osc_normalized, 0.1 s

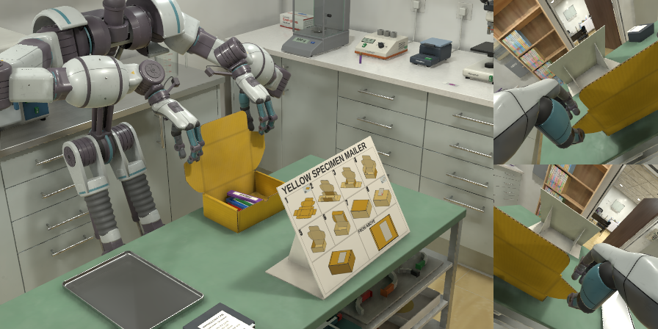R 570 -145 1094, 10 0 -100, 99 -3 10, 32, tips 21 32 153, 30 84 155, 6 84 154. L 577 142 1093, 9 0 -100, -100 3 -9, 32, tips 21 -32 154, 30 -84 155, 6 -84 155. Base. Camera 1962 -1328 1905, -63 65 -42, 72 69 -2

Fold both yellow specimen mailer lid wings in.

[0.007, -0.002, -0.053, 0.000, 0.000, 0.000, 0.46, 0.000, 0.000, 0.000, 0.000, 0.000, 0.000, 0.000, 0.000, 0.000, 0.005, 0.002, -0.047, 0.000, 0.000, 0.000, 0.45, 0.000, 0.000, 0.000, 0.000, 0.000, 0.000, 0.000, 0.000, 0.000, 0.000, 0.000, 0.000]
